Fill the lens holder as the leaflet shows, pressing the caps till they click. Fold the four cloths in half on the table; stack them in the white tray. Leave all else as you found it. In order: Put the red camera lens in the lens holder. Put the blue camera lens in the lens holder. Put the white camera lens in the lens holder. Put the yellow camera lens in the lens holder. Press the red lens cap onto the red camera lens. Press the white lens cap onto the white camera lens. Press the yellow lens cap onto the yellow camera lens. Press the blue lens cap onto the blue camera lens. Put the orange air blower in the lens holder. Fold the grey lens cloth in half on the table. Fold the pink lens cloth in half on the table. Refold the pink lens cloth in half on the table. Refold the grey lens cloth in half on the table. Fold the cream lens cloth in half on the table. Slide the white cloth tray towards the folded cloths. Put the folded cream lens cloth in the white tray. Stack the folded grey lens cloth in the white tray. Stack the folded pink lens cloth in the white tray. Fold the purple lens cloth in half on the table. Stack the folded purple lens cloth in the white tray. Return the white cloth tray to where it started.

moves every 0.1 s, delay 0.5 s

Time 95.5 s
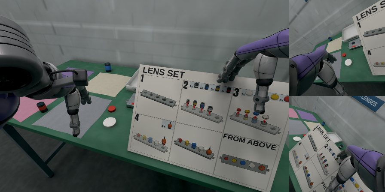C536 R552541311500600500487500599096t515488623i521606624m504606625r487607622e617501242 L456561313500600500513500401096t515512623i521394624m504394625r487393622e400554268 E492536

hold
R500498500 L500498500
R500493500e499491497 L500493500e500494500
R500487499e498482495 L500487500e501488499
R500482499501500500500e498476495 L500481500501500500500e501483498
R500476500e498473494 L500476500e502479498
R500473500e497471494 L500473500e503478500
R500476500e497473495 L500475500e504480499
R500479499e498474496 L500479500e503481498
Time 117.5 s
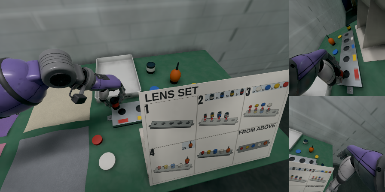C550 R578509295500600500521500598096t515488623i521606624m504606625r487607622e605479205 L473597324500600500422500437023t516473624i524437625m506435625r490457556e388556273 E512550

hold
hold
hold
hold
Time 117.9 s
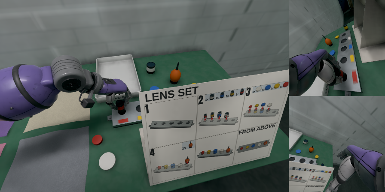C550 R578509295500600500521500598096t515488623i521606624m504606625r487607622e605479205 L475602324500600499421499439023t516473624i524437625m506435625r490457556e390560274 E512550

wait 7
L501503502
L502506504
hold
hold
hold
L500500500
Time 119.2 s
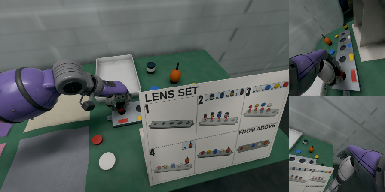C550 R578509295500600500521500598096t515488623i521606624m504606625r487607622e605479205 L475603324500600500421500439023t516473624i524437625m506435625r490457556e390560274 E512550

hold
hold
hold
L500502500
L500504500
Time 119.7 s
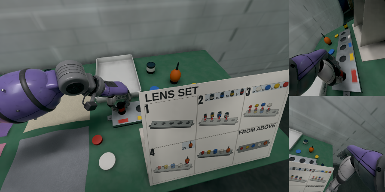C550 R578509295500600500521500598096t515488623i521606624m504606625r487607622e605479205 L475605324500600500421500439023t516473624i524437625m506435625r490457556e391561274 E512550

L500506500t502489498m499507498
L500506500
L500506500
L500506500
L500506500
L500505500
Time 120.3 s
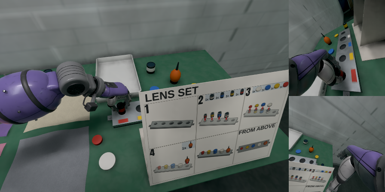C550 R578509295500600500521500598096t515488623i521606624m504606625r487607622e605479205 L475606324500600499421499439023t516473624i524437625m506435625r490457556e391561274 E512550

hold
L499503500t500486496i498506498
Lt500485496i498507498m500507497
L499503500t499483495
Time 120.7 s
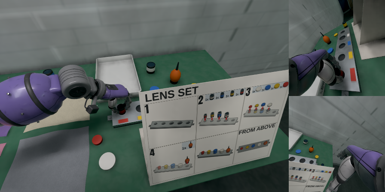C550 R578509295500600500521500598096t515488623i521606624m504606625r487607622e605479205 L475608325500600500421500439022t517474625i524437625m506436625r490457556e391562273 E512550

Li499508498
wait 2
Lt500492498i499504499m500504499
Lt500501500i499500500m500501500
Li500499500m500499500
Lt500501500i500498500m500498500
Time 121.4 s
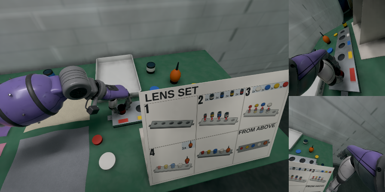C550 R578509295500600500521500598096t515488623i521606624m504606625r487607622e605479205 L475609325500600500421500439023t517474624i523436625m505435625r490457556e391562273 E512550

Lt500501500i500498500m500497500
Lt500502500i500497500m500497500
Lt499509500i500490500m500491500r500501504
Lt499513500i500485500m500487500r500502506
Lt498512500i500486500m501487500r500503507
Lt499507500r500501505
Lr500500504
